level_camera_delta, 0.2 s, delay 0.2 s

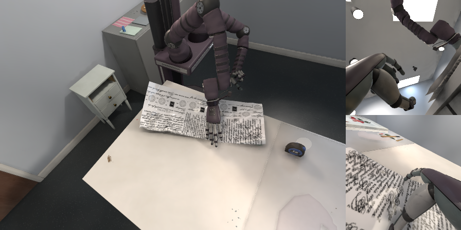R 161 851 486, 29 95 -12, -24 -5 -97, 114, tips 17 -44 126, 22 118 138, 4 171 116, -18 161 111, -41 136 96. L 340 841 790, 32 -6 -94, 10 99 -3, 42, tips 15 -2 139, 15 -82 141, 7 -35 80, -9 -32 70, -22 -31 62. Camera 1754, -11 81 57, 99 13 0

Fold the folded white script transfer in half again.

R503505504500500500500t500500500i499497501r500500500l500500500 L503501482500500500522t500515500i500484500m500500500r500500500l500500500
